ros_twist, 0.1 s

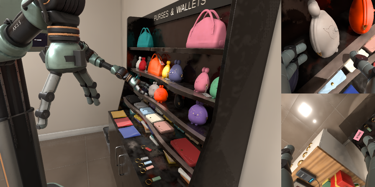R 656 -236 490, 0 0 -100, 0 100 0, 126, tips 0 -75 146, 12 74 147, -12 74 147. L 522 571 321, 82 19 -53, 12 -98 -17, 82, tips 0 50 145, 12 -49 147, -12 -49 147. Camera 945 -489 630, -40 88 -28, 91 42 1

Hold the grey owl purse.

right_twist: {linear: {x: 0.004, y: 0.000, z: -0.002}, angular: {x: 0.00, y: 0.00, z: 0.00}}
right_gripper: {position: 0.126}
right_thumb: {thumb_x: 0.000, thumb_y: 0.000, thumb_z: 0.000}
right_index: {index_x: 0.000, index_y: 0.000, index_z: 0.000}
right_middle: {middle_x: 0.000, middle_y: 0.000, middle_z: 0.000}
left_twist: {linear: {x: 0.077, y: 0.021, z: -0.032}, angular: {x: 0.00, y: 0.00, z: 0.00}}
left_gripper: {position: 0.082}
left_thumb: {thumb_x: 0.000, thumb_y: 0.000, thumb_z: 0.000}
left_index: {index_x: 0.000, index_y: 0.000, index_z: 0.000}
left_middle: {middle_x: 0.000, middle_y: 0.000, middle_z: 0.000}
